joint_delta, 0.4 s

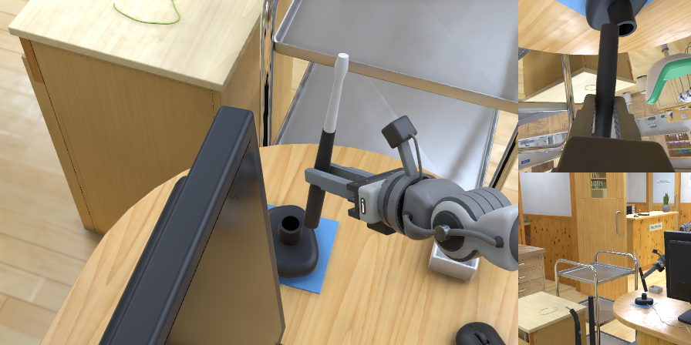R joints -103 64 -53 104 -90 5 -3, 424 482 154, 81 19 -56, -6 97 25, 19. Torso joints 280. Camera -15 782 877, 53 -25 -81, -43 -90 0

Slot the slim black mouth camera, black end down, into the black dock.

R503512544466446620422481
